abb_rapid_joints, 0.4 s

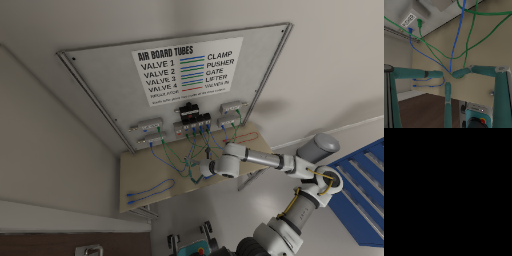R joints 127 69 -103 131 -86 52 14, 506 -83 98, 44 51 -74, -48 -56 -67, 23, tips 0 -18 168, 15 9 168, -16 9 168. Torso joints 202. Base. Head -16 53. Camera 220 -29 863, 57 -17 -80, -28 -96 0
MoveAbsJ [127.3,69.2,-103.3,130.6,-86.0,51.7,14.4], vmax, fine, tool0;
g_MoveTo 23.3;
Set_thumb [0.0,-18.3,168.0];
Set_index [15.3,9.0,167.7];
Set_middle [-15.6,9.0,167.7];
Set_torso [202.3];
Set_base [0.0,0.0,0.0];
Set_head [-16.5,53.3];

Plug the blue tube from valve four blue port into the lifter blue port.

MoveAbsJ [120.7,80.5,-102.9,124.0,-66.7,60.3,-29.9], vmax, fine, tool0;
g_MoveTo 23.2;
Set_thumb [0.0,-18.2,168.0];
Set_index [15.3,8.9,167.7];
Set_middle [-16.3,9.6,167.4];
Set_base [0.0,-0.1,0.0];
Set_head [-16.5,53.4];
